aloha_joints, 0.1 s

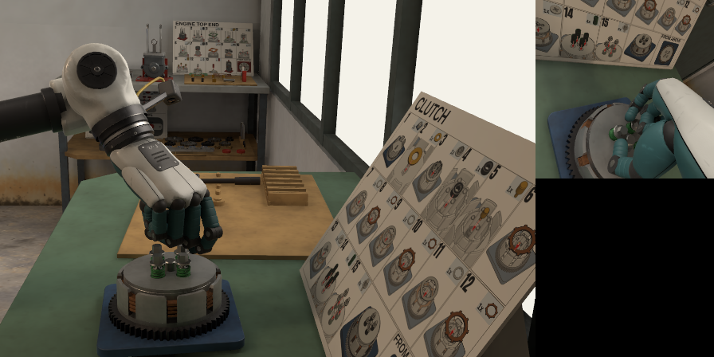R joints 18 45 85 14 -79 59, 477 -592 882, 6 3 -100, 47 -88 0, 13, tips 18 27 107, 18 67 108, 7 44 69, -10 41 60, -22 39 54. Torso joints 336. Base. Camera 248 -1247 1175, 44 85 -28, 89 -45 4
[0.315, 0.780, 1.479, 0.243, -1.376, 1.029, 0.14, 0.018, 0.027, 0.107, 0.018, 0.067, 0.108, 0.007, 0.044, 0.069, -0.010, 0.041, 0.060, -0.022, 0.039, 0.054, 0.336, 0.000, 0.000, 0.000]

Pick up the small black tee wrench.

[0.321, 0.798, 1.499, 0.260, -1.402, 1.029, 0.14, 0.018, 0.026, 0.107, 0.017, 0.067, 0.108, 0.007, 0.043, 0.073, -0.010, 0.040, 0.065, -0.022, 0.040, 0.057, 0.336, 0.000, 0.000, 0.000]
